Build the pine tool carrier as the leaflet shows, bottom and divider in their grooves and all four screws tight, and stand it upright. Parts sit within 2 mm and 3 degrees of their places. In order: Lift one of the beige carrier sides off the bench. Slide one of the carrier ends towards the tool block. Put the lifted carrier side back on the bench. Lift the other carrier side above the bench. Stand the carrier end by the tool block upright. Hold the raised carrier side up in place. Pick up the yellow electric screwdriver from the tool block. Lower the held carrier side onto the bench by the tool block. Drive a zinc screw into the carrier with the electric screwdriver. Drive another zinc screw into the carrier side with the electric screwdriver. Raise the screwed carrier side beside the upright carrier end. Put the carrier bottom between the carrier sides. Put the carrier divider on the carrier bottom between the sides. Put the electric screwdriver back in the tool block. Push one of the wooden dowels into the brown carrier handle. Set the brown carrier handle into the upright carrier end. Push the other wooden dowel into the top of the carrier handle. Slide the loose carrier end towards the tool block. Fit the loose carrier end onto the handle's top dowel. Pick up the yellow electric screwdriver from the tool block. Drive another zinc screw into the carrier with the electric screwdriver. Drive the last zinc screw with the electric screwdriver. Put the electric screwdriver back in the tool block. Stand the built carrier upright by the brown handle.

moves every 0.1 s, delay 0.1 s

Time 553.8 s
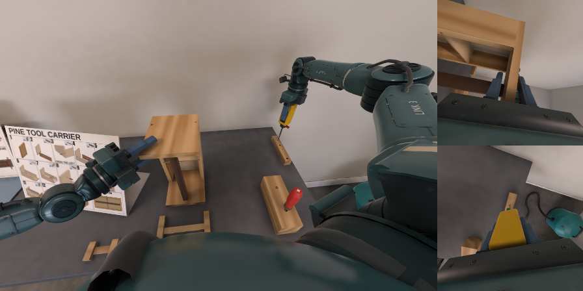C545 R580606401502600498583500556042e590538327 L459577330564501577498400503032e375550236 E474545

R500500500500507500500
R499500500500505500500
hold
R500500500500501500500
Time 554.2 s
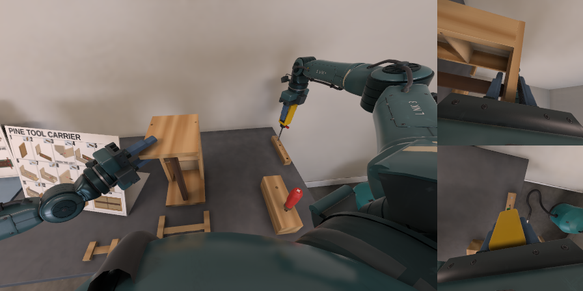C545 R580606401502600498586499550042e590538327 L459577330564501577498400503032e375550236 E474545

hold
hold
R500501500
hold
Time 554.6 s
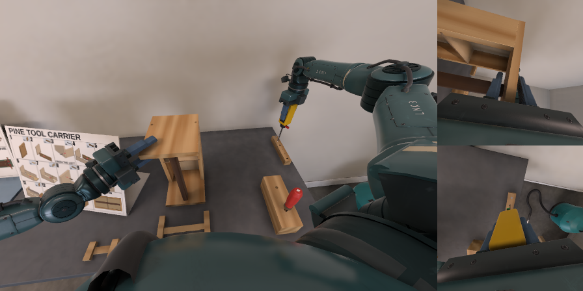C545 R580606401502600498587500550042e590538327 L459577330564501577498400503032e375550236 E474545

R500502500
hold
hold
hold
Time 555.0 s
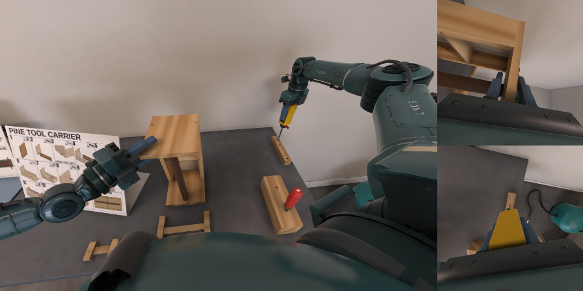C545 R580606401502600498587499550042e590538328 L459577330564501577498400503032e375550236 E474545

hold
hold
hold
hold
